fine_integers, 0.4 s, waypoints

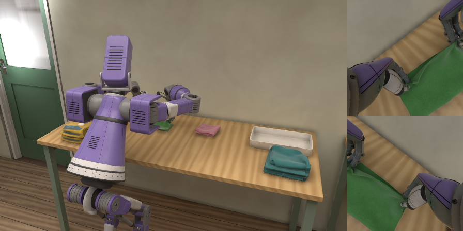R 591 -76 54, -34 3 -94, 94 11 -33, 0, tips 14 38 125, 20 53 126, 3 50 127, -12 47 122. L 577 116 51, -33 -4 -94, -94 7 33, 1, tips 16 -41 123, 22 -58 125, 4 -58 125, -13 -53 122. Base. Camera -1121 -820 879, 85 35 -39, 38 -93 -1
59139,-7567,5416,-19036,-21155,2959,0,1366,3788,12521,1986,5264,12625,268,4952,12682,-1246,4665,12184,57685,11639,5140,19473,-20807,-2871,140,1629,-4148,12262,2164,-5782,12475,396,-5795,12482,-1263,-5328,12161,0,0,0

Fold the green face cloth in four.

59317,-7558,5020,-19005,-21124,3044,0,1726,6224,11548,1967,3787,12037,446,4046,12219,-1246,4660,12184,57899,11663,4756,19439,-20733,-3017,0,1719,-5510,11708,2018,-4856,12099,419,-5320,12285,-1260,-5391,12153,-1,22,0
